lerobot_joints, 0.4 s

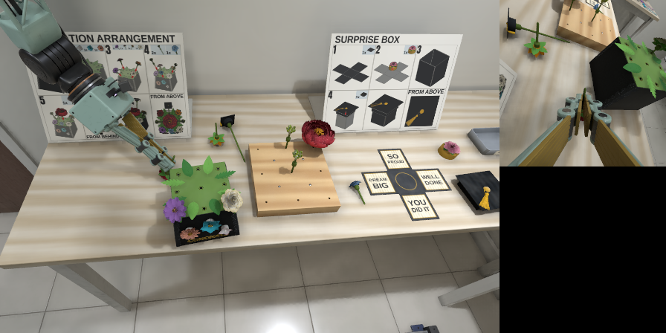R joints -22 60 114 -79 45 -39, 733 28 54, 20 -66 -72, -73 -59 34, 4. Torso joints 244. Base. Camera 486 -419 671, 50 34 -80, 63 -77 6
{"j1.pos": -21.7, "j2.pos": 59.9, "j3.pos": 113.7, "j4.pos": -78.8, "j5.pos": 44.9, "j6.pos": -38.6, "grip.pos": 2, "t1.pos": 244.3, "forward.pos": 0.0, "left.pos": 0.0, "turn_left.pos": 0.0}

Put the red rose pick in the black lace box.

{"j1.pos": -21.7, "j2.pos": 58.4, "j3.pos": 114.3, "j4.pos": -78.1, "j5.pos": 45.0, "j6.pos": -39.7, "grip.pos": 0, "t1.pos": 244.4, "forward.pos": 0.0, "left.pos": 0.0, "turn_left.pos": 0.0}
